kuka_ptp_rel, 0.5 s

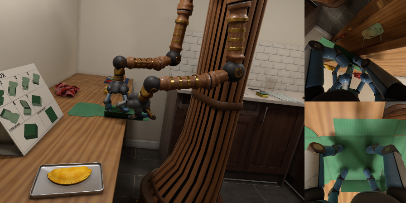R joints -24 0 4 90 1 -90 -100, 503 -89 859, -1 1 -100, -50 87 1, 102, tips 0 -63 177, 58 1 179, -2 58 179, -54 5 178. L joints -14 -16 8 97 40 -71 -104, 448 57 870, 15 -60 -79, 23 80 -56, 16, tips 0 1 179, 35 0 132, 0 -34 132, -34 0 132. Torso joints 657. Camera 733 1163 1297, -33 -90 -28, -94 30 13

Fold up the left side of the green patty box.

R: PTP_REL {A1 0.01, A2 -0.02, A3 0.02, A4 -0.09, A5 0.00, A6 0.11, A7 -0.02}
R: GRIP(102.0)
R: SET_thumb({thumb_x 0.0, thumb_y 5.0, thumb_z 3.3})
R: SET_index({index_x 9.5, index_y -10.9, index_z 0.1})
R: SET_middle({middle_x 9.5, middle_y 10.6, middle_z 0.9})
R: SET_ring({ring_x -14.7, ring_y -11.1, ring_z 2.6})
L: PTP_REL {A1 -0.47, A2 -0.38, A3 -1.21, A4 0.98, A5 -0.65, A6 0.57, A7 1.78}
L: GRIP(7.2)
L: SET_thumb({thumb_x 0.0, thumb_y -2.8, thumb_z -1.2})
